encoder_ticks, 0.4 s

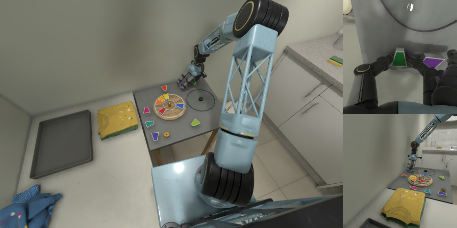R joints 30 51 22 91 -23 36 -105, 805 -182 29, 13 3 -99, -28 96 0, 31, tips 0 -29 175, 30 119 161, 0 26 178, -30 118 162. Torso joints 505. Camera 10 186 824, 55 -13 -83, -23 -97 0
2392,2623,2302,3084,1790,2456,856,31,0,-29,175,30,119,161,0,26,178,-30,118,162,505

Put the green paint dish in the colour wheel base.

2397,2603,2310,3089,1795,2471,853,16,0,-26,175,30,119,161,0,21,176,-30,118,161,505
